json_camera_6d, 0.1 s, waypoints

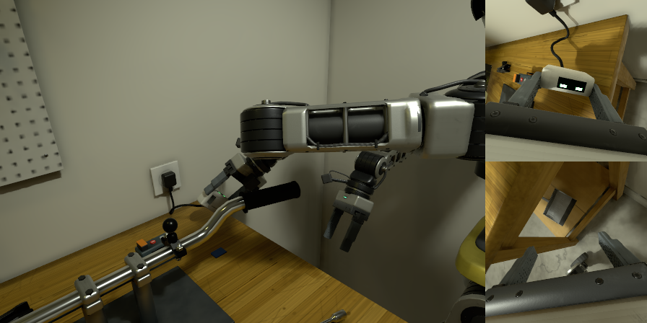R 237 197 786, -41 91 -1, -9 -3 100, 100. L -62 93 828, -75 64 16, 55 47 69, 76. Camera 1370, -6 -93 -37
{"right": {"position": [0.237, 0.197, 0.786], "rotation": [-0.908, -0.409, -0.089, -0.086, -0.028, 0.996], "gripper": 0.100}, "left": {"position": [-0.062, 0.093, 0.828], "rotation": [-0.367, -0.606, 0.706, 0.548, 0.472, 0.690], "gripper": 0.076}}

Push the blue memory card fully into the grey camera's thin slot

{"right": {"position": [0.237, 0.197, 0.786], "rotation": [-0.908, -0.409, -0.090, -0.086, -0.028, 0.996], "gripper": 0.100}, "left": {"position": [-0.065, 0.092, 0.828], "rotation": [-0.474, -0.731, 0.491, 0.503, 0.232, 0.832], "gripper": 0.072}}
